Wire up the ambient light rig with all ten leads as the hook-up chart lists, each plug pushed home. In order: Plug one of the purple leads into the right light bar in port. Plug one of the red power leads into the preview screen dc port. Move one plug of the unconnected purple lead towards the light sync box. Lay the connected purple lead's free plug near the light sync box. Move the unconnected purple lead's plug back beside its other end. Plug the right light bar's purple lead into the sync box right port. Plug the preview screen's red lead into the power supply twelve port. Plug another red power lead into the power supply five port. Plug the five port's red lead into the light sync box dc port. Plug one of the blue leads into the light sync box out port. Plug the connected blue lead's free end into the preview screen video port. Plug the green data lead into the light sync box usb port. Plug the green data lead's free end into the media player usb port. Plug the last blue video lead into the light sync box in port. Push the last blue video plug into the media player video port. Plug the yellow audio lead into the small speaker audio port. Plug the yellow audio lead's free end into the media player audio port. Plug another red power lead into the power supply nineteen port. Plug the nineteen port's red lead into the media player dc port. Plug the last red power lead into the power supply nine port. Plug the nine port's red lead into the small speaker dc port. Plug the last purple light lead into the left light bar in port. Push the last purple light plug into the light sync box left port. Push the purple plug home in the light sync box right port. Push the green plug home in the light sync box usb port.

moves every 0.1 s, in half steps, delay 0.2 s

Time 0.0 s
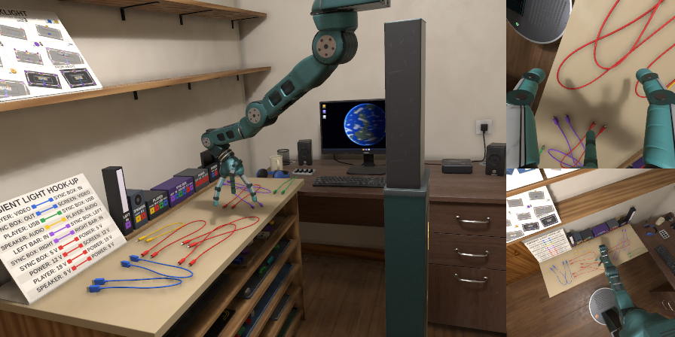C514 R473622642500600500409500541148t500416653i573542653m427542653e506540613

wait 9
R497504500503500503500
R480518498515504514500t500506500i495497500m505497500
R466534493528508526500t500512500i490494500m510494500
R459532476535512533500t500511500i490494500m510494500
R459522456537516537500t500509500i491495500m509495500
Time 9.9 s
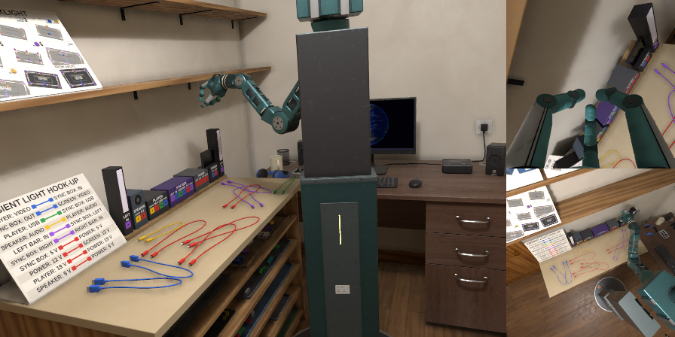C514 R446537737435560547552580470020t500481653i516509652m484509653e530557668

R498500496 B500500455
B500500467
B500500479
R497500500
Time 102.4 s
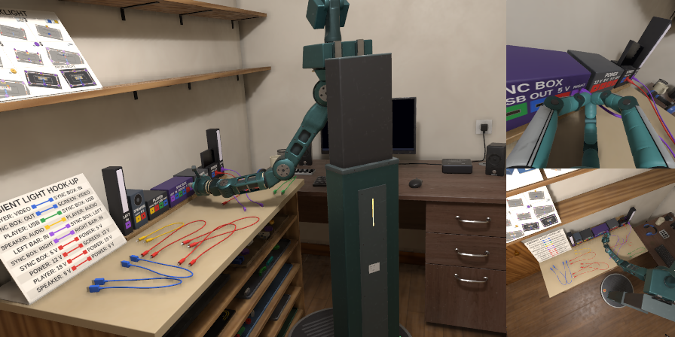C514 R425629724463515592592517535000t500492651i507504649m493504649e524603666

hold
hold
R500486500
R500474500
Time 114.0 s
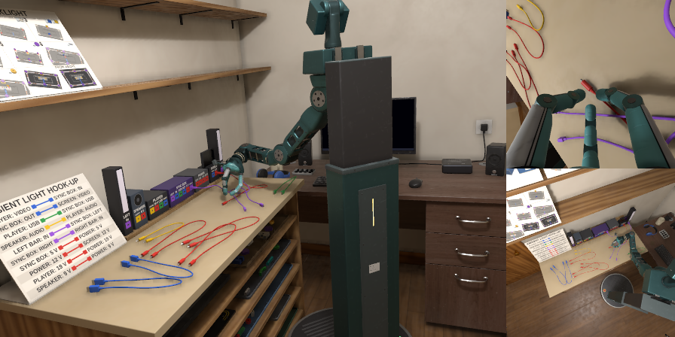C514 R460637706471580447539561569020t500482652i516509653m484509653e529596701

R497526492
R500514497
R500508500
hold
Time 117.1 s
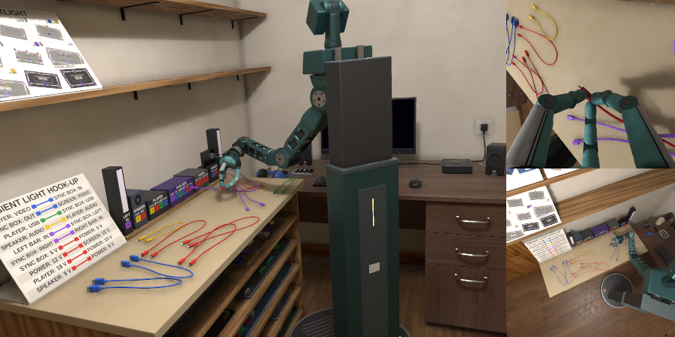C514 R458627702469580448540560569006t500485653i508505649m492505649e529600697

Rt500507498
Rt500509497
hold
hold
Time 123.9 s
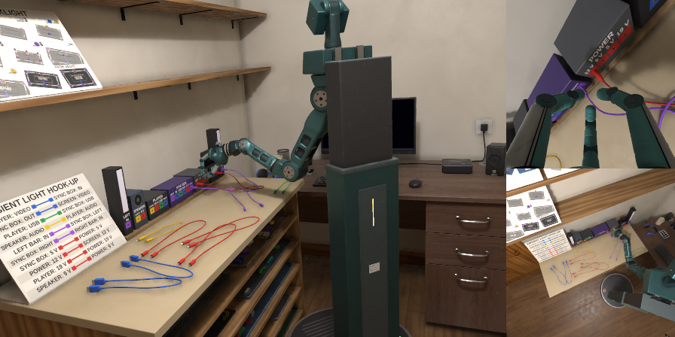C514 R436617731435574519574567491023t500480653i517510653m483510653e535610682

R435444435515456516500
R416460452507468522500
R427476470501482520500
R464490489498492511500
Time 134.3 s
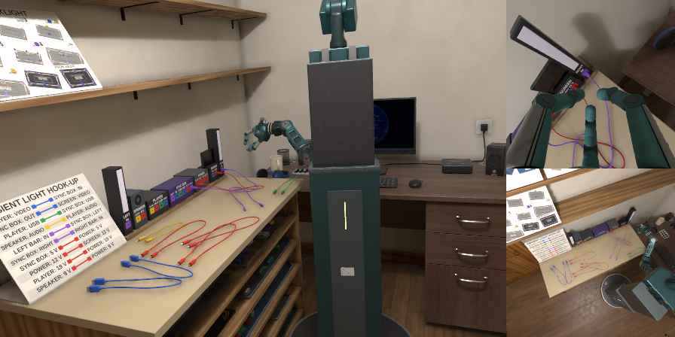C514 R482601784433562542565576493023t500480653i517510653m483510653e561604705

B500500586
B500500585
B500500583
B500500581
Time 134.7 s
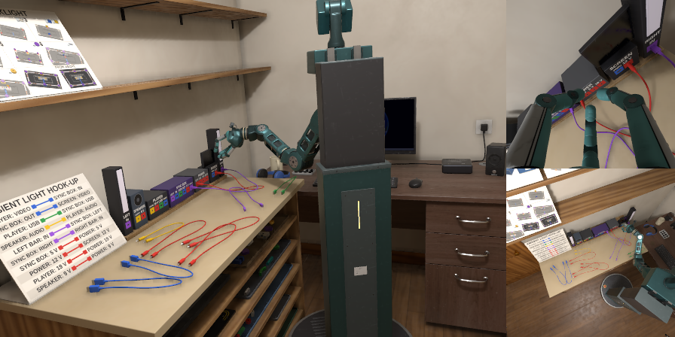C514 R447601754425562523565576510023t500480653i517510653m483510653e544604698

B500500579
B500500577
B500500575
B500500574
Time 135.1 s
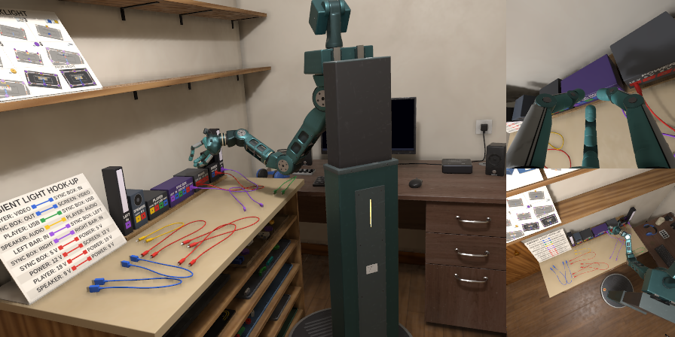C514 R423601719421562504560576525023t500480653i517510653m483510653e530604688

B500500571
B500500569
B500500566
B500500563
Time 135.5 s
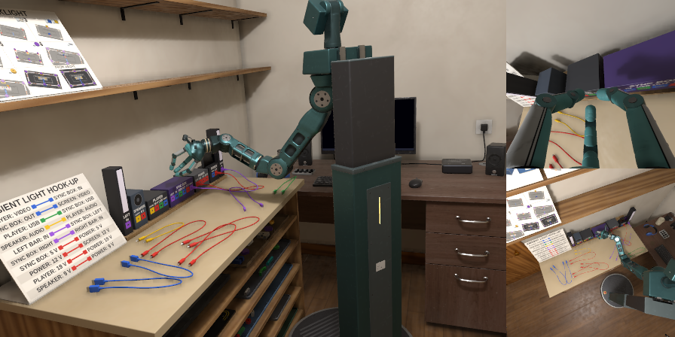C514 R409601683422562487553576538023t500480653i517510653m483510653e520604676

B500500561
B500500558
B500500554
R500500503 B500500551
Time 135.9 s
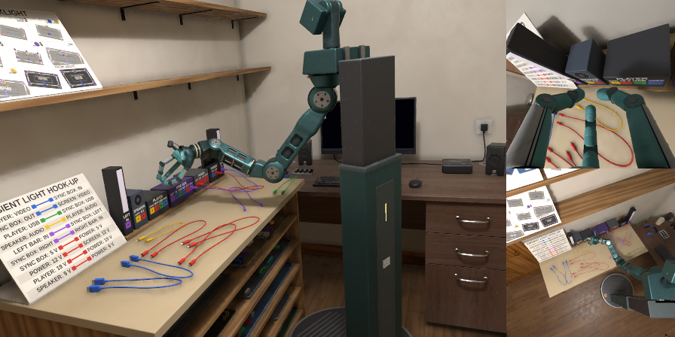C514 R403601650426562472545576547023t500480653i517510653m483510653e514604664

B500500548
B500500545
B500500541
B500500537
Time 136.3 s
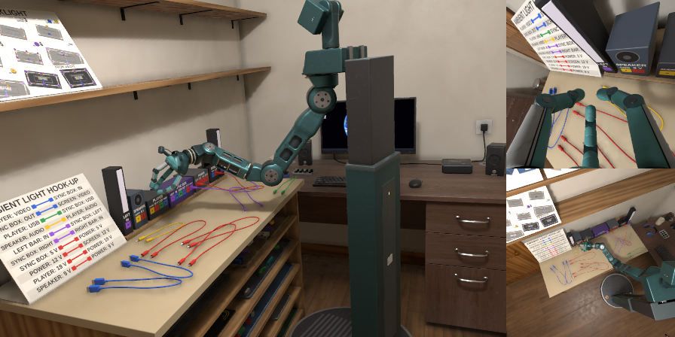C514 R403601624431562461538576554023t500480653i517510653m483510653e511604654

B500500534
B500500530
B500500527
B500500523
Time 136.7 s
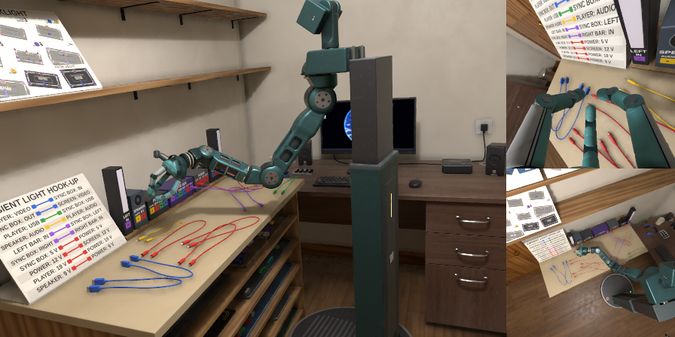C514 R406601605436562454531576557023t500480653i517510653m483510653e509604646

B500500519
R500500503500502500500 B500500514
B500500510
B500500507
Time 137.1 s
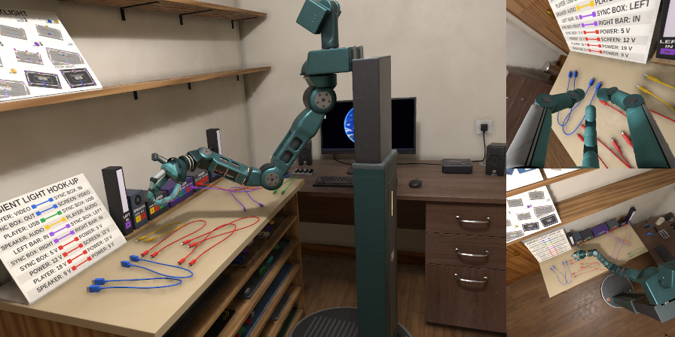C514 R408601594439562450528576559023t500480653i517510653m483510653e509604641

hold
hold
hold
R500504500
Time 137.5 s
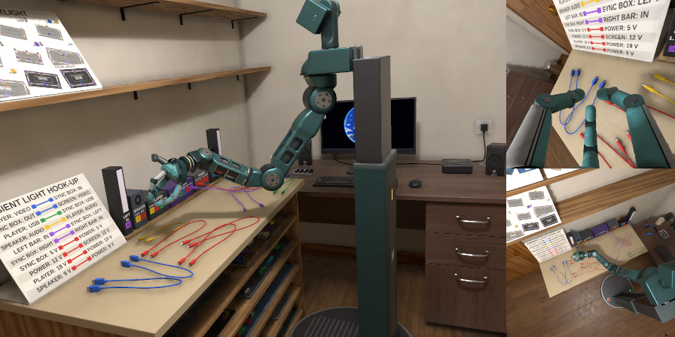C514 R409601591440562449527576560023t500480653i517510653m483510653e509604640

R500516500e500516500
R500532500e500534500
R500540500e500542500
R500534500e500538500
R500522500e500524500
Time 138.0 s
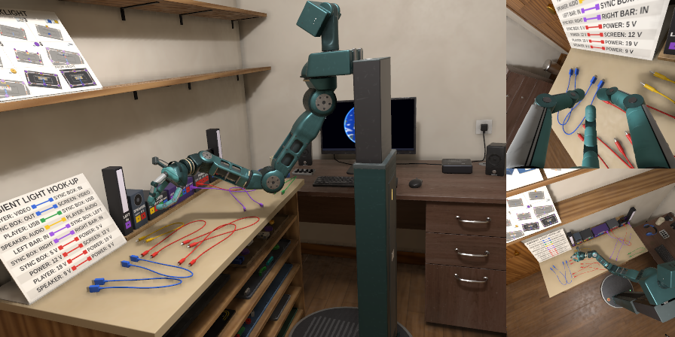C514 R409605591440562449527576560023t500480653i517510653m483510653e509608640

hold
hold
hold
hold
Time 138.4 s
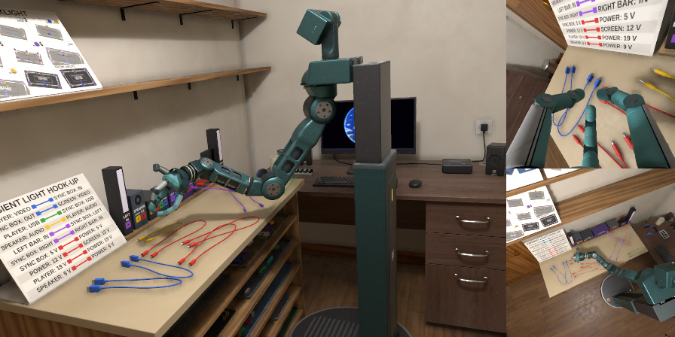C514 R409610591440562449527576560023t500480653i517510653m483510653e509613640

R485550502502500483500
R468598506506500464500
R462608503507500457500
R466592499507500460500
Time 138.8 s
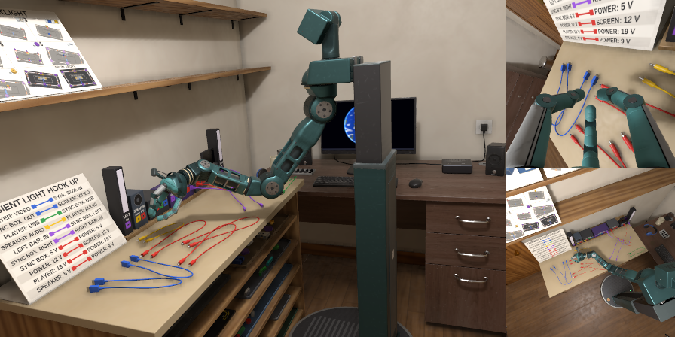C514 R407618592445567450534572560023t500480653i517510653m483510653e508612640

R483554498505500474500
hold
R503500500
hold
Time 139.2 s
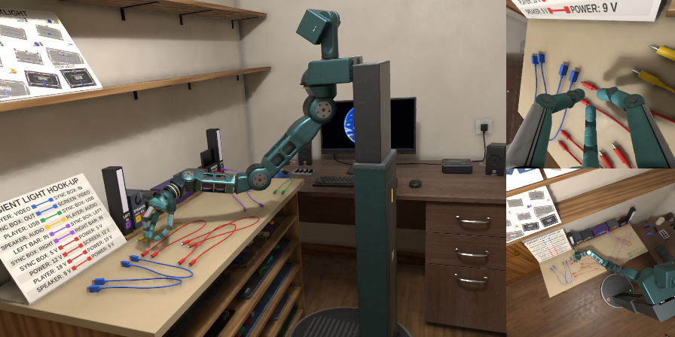C514 R402634591463580453549560563023t500480653i517510653m483510653e498603639

R497504497
R487520485500498500500
R478536471500496500500
R479542473499496501500
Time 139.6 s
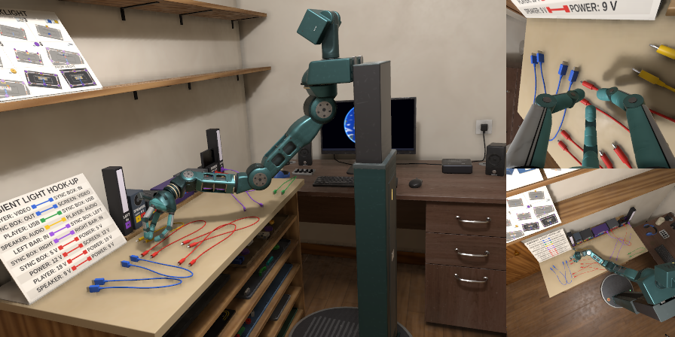C514 R402635591463580453549560563023t500480653i517510653m483510653e498603638

R485540484499496501500
R494528495
R499514501500500500500
R501512501
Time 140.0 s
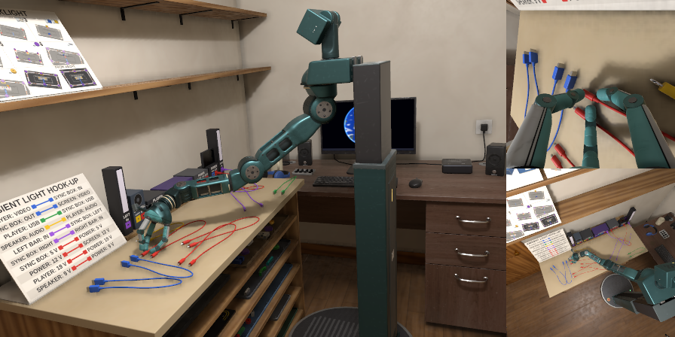C514 R398643586464579451547561564022t500480653i517510653m483510653e491594636

hold
hold
Rm498501501
Ri490494498m510494498
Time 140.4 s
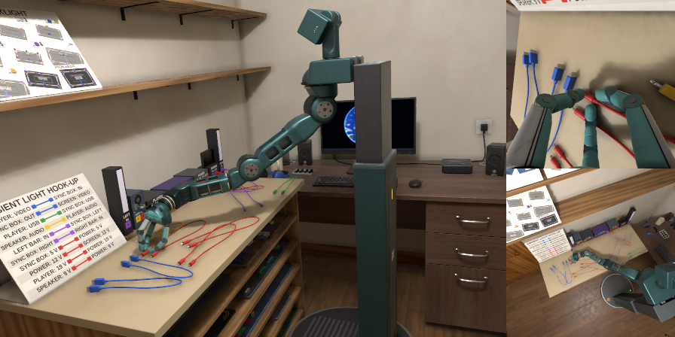C514 R398643586464579451547561564021t500480653i516509652m484509652e490592636

Ri485491492m515491492
Ri487492493m513492493
Ri494498496m505497496
Ri495499498m504498498
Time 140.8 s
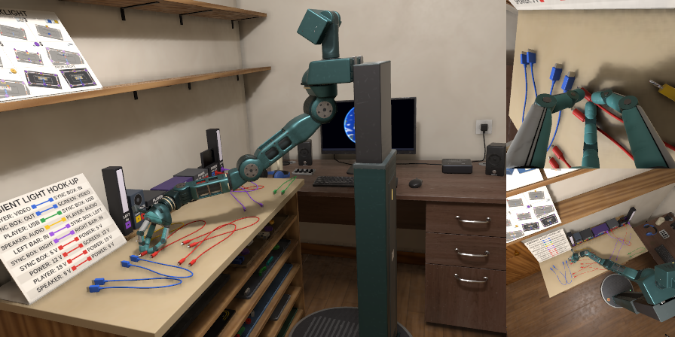C514 R398644586464580451547561564010t500480653i509505650m491505650e490593636

Ri495499498
Ri495499498
hold
hold
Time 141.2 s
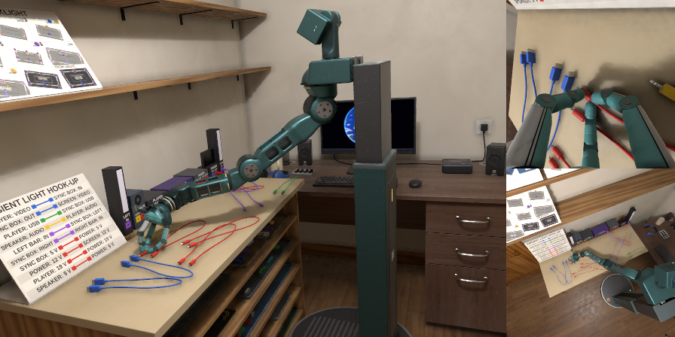C514 R398644586464580451547561564010t500480653i509505650m491505650e490593636

hold
R501492499
R500480500
R500456500
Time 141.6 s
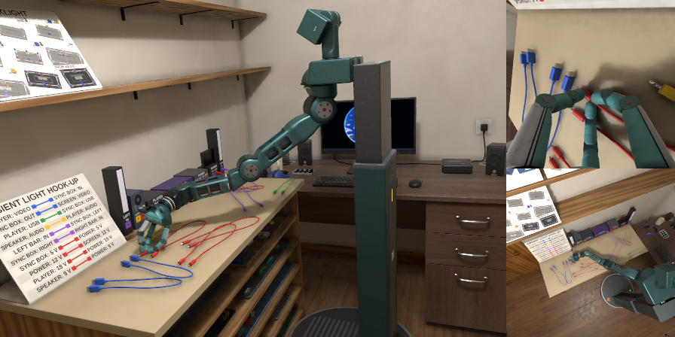C514 R398644586464580451547560564010t500480653i509505650m491505650e490593636

R501440501i493496496m507496496
R501434501i491495495m509495495
R501436501m510494494
R501460501
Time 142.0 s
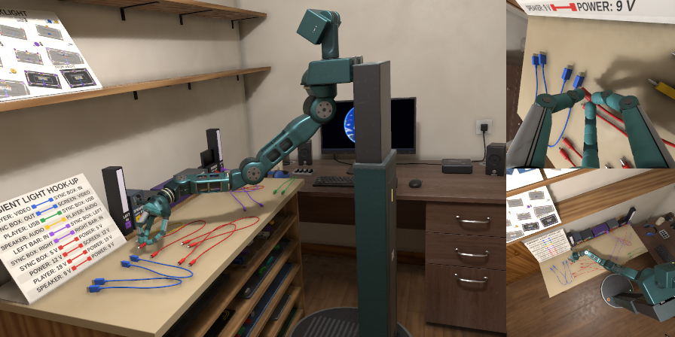C514 R398634586464580451547560564010t500481653i509505650m491505650e492596636

R500486500
hold
hold
Rt500509500i489494494m510494495
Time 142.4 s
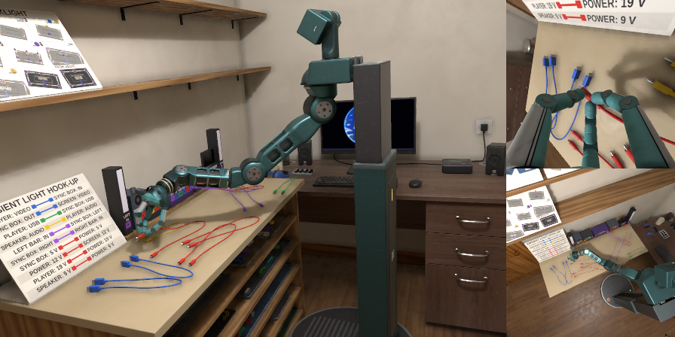C514 R398627586464580451547560564009t500480653i509505650m492505649e492596636

Ri485491490m515491490
Rm515492489
hold
Rt500504499
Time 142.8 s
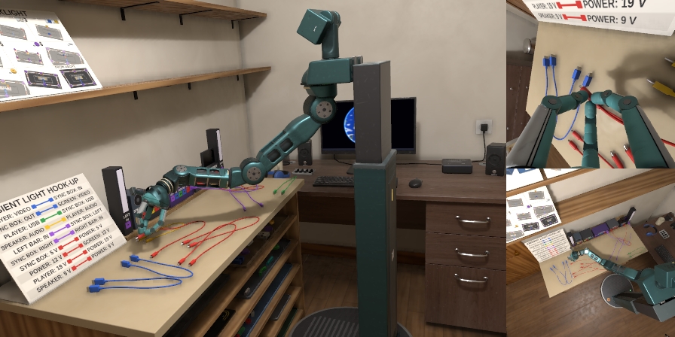C514 R398627586464580451547560564004t500488653i508505650m493504649e492596636

Rt500505498
Rt500505498m513493490
hold
hold
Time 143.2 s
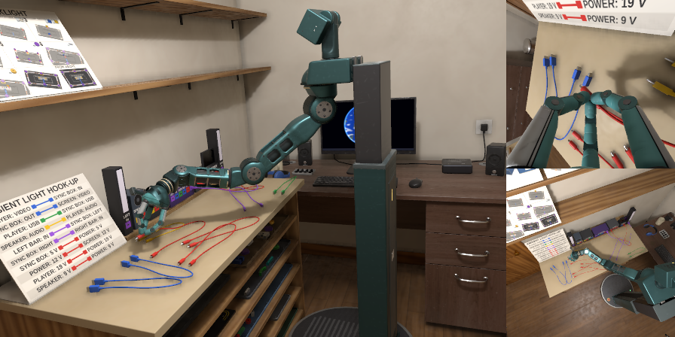C514 R398627586464580451547560564002t500490653i508505650m493504649e492596636

R520492537497508503500
R541482576495516506500
R554478601493520507500
R555472602492522509500
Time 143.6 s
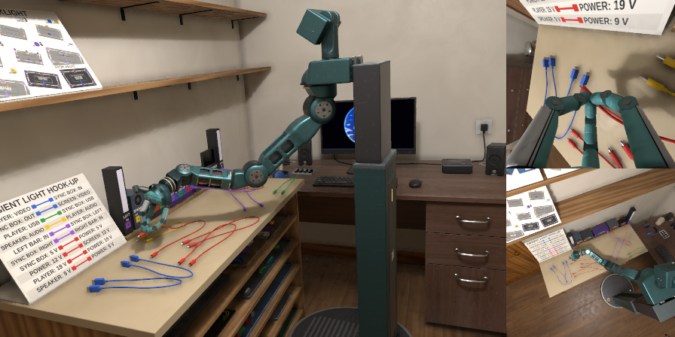C514 R401626592461579452549562562001t500490653i508505650m493504649e495599637

R555474602490522507500
R554476604492522506500
R554480607493522507500
R555482611493522507500
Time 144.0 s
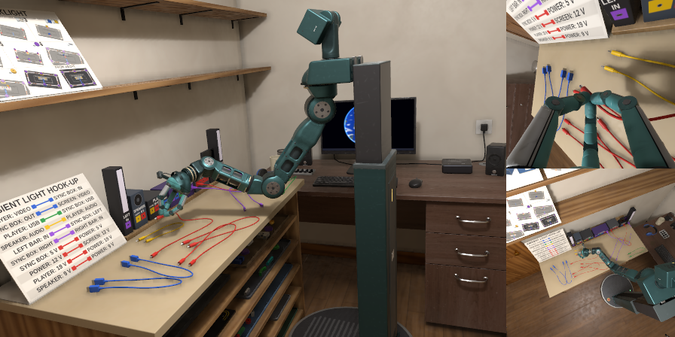C514 R412620614449573454554569549001t500491653i508504649m493504649e510614647

R557484610495524506500
R555486605496526504500
R555490602497526503500
R554494604499528501500
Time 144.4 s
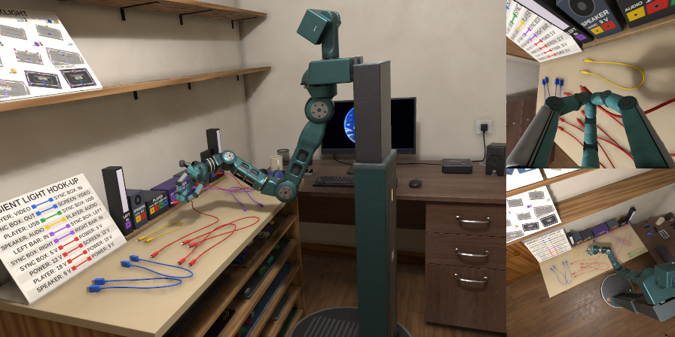C514 R424616637437568461557574536001t500491652i508504649m493504649e524622653

R554494607500530500500
R551494610500530500500
R550498611500532500500
R547504611501532499500
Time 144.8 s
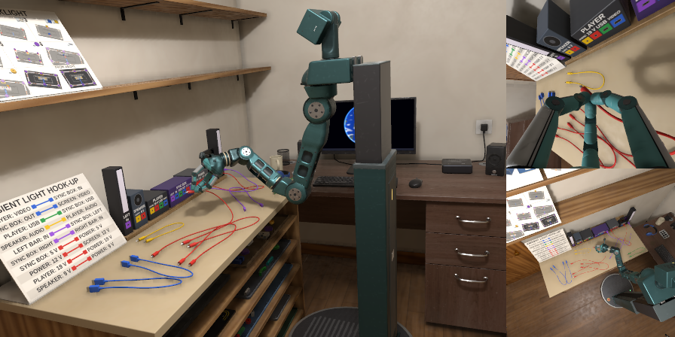C514 R435614660430566474562575523001t500491652i508504649m493504649e536626657

R546506613503532497500
R544508614503532497500
R537508613501534499500
R530508612501534499500
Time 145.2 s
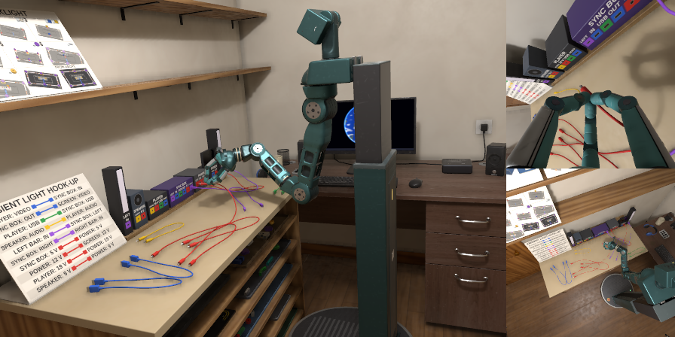C514 R445615684426567491566574508001t500491652i508504649m493504649e543628659

R523510614500532497500
R517514614499532499500
R510516616497530500500
R503516617497528500500
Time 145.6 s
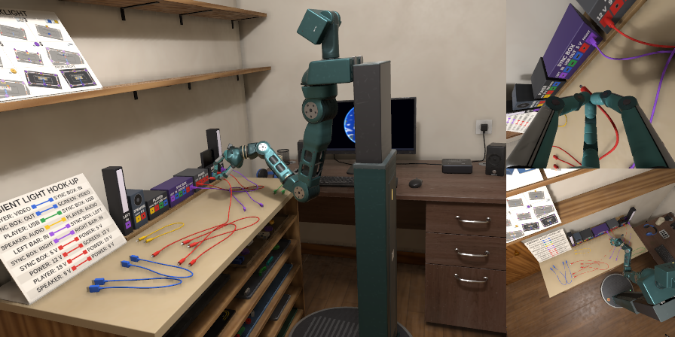C514 R451617710427568509567574491001t500491652i508504649m493504649e544627663

R495520618499528501500
R480526610499526501500
R461532595500520500500
R447538579500512500500
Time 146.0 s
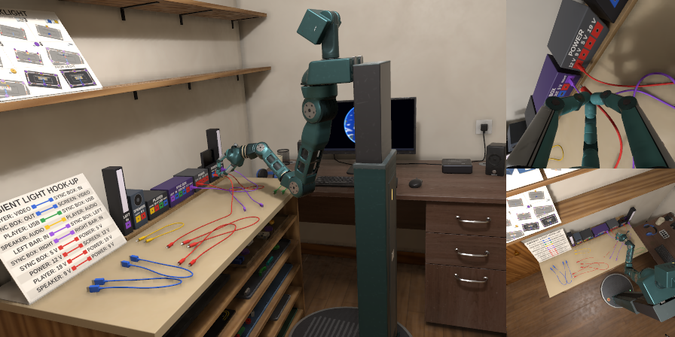C514 R451621735429567522563574476001t500491652i508504649m493504649e541625671

R437540556500506500500
R438536538
R460522517
R485508502
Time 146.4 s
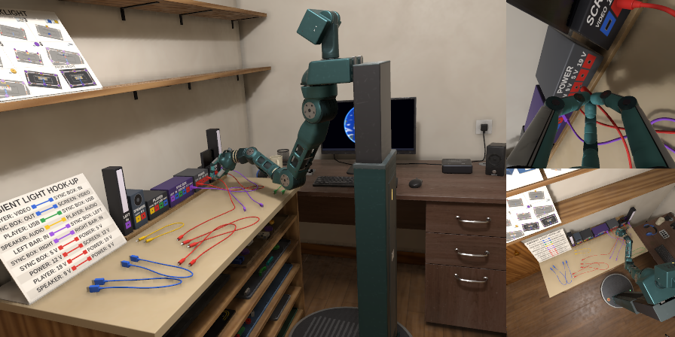C514 R440629751431568527561573470001t500491652i507504649m493504649e533619680

hold
hold
hold
hold
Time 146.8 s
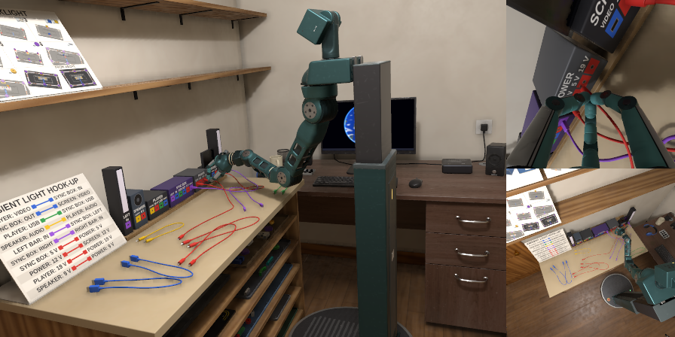C514 R437631752431567527561574471001t500491652i507504649m493504649e529616682

R499500499
R496500499
hold
R497500500
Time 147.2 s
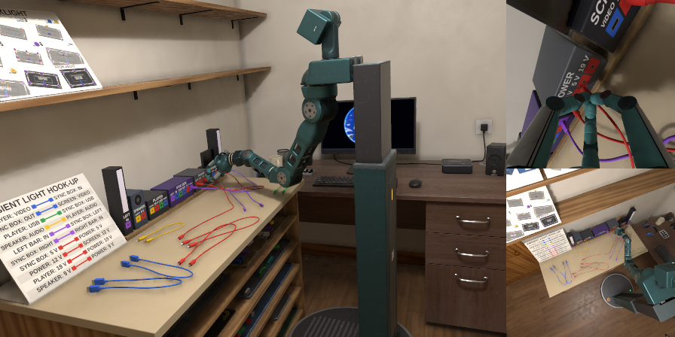C514 R436631752431568527561574471001t500491652i507504649m493504649e529616682

hold
hold
R500500500500498500500
R503502503501498499500
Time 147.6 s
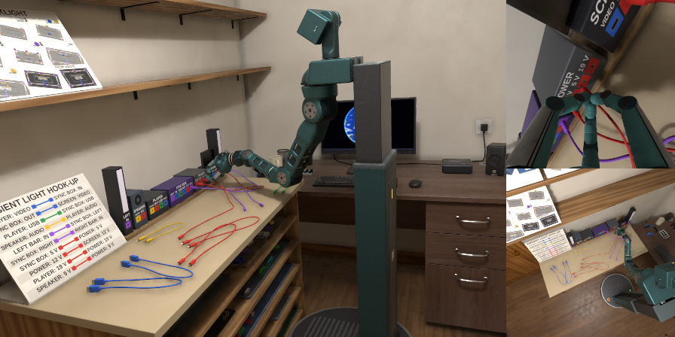C514 R436631752431568527561574471001t500491652i507504649m493504649e529616682

R507504507503498494500
R510502507503496494500
R510502507501496496500
R510502507501496496500
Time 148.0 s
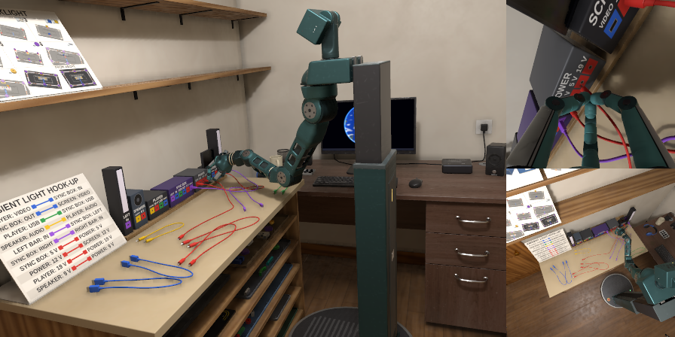C514 R437632753433569527563572472001t500491652i507504649m493504649e529616683

R503502506
R496502504501500499500
R492502503
R492500503
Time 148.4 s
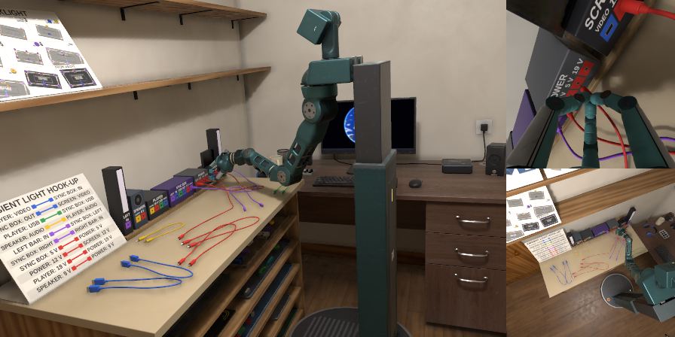C514 R439632754434570526565571474001t500491652i507504649m493504649e530615684

R492500503
R490500502
R490500502
R489500503t500498500
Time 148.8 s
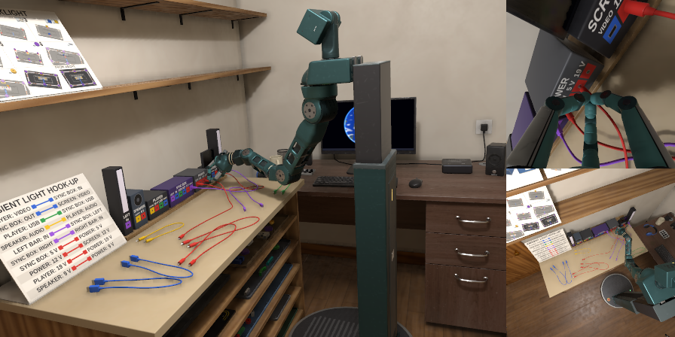C514 R437632755434570526566571474001t500491652i507504649m493504649e528614685

R486500503t500496501
R483500504t500495501
R482500505
R482500505t500499501
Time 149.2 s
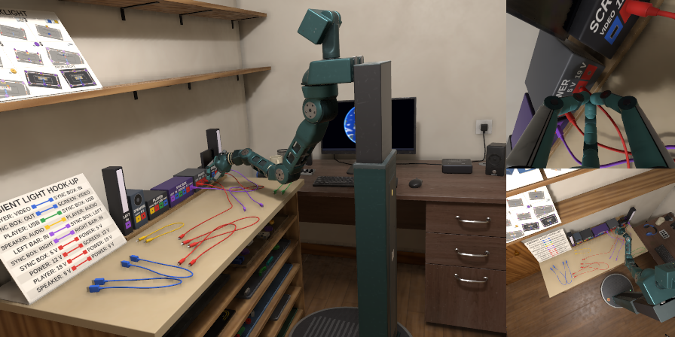C514 R436633755434571526566571474002t500489652i507504649m492504649e527614686

R479498505t500502500
R476498505
R496504502500500500500
hold
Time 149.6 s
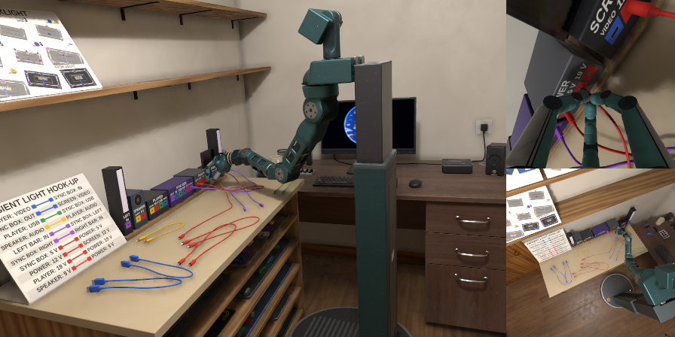C514 R436633756435571526566570474004t500488653i508504649m492505649e527613686

hold
Rt500503499
Rt500504498
R496504502t500506498
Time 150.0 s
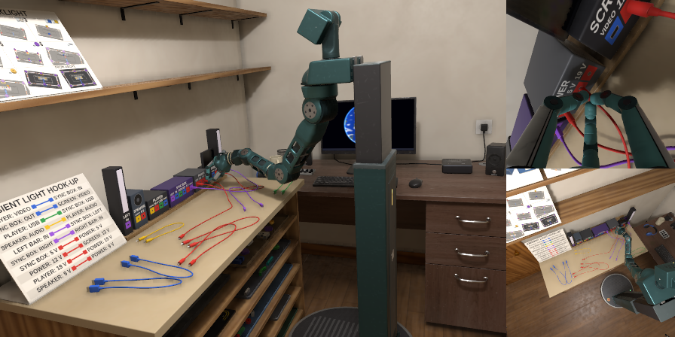C514 R436633756435571526566570474003t500488653i507504649m492505649e527613686

Rt500507497
R494502500t500507497
R493500502
R492500503
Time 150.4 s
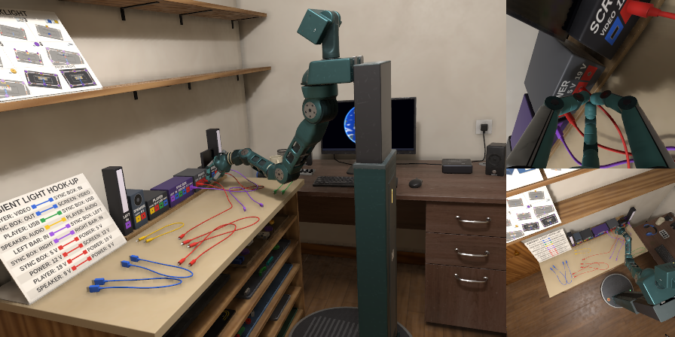C514 R436633756435571526566570474003t500489653i507504649m492505649e527613686

R487500505
R485500505
R482500505
R479500505
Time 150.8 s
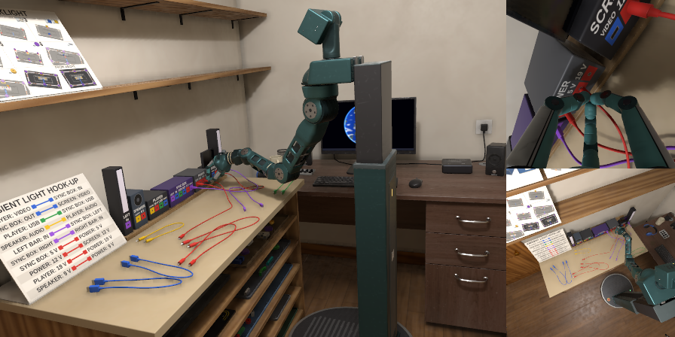C514 R436633756435571526567570474002t500490653i507504649m492505649e527613686

R478502507
R475502507
R496504502500500500500
R497504500t500495502
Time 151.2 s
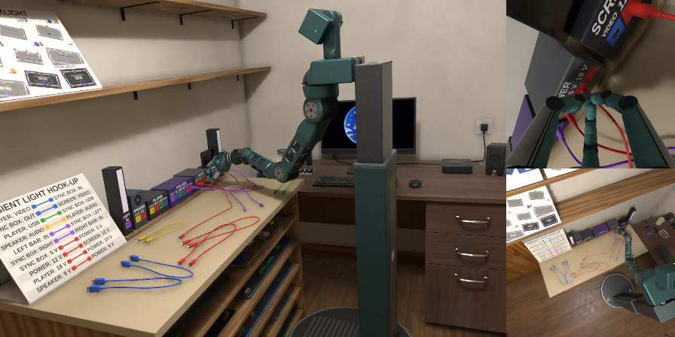C514 R435632756435572526567570474002t500492652i508505649m491505649e526612687

Rt500492503
Rt500490504
hold
Rt500501500
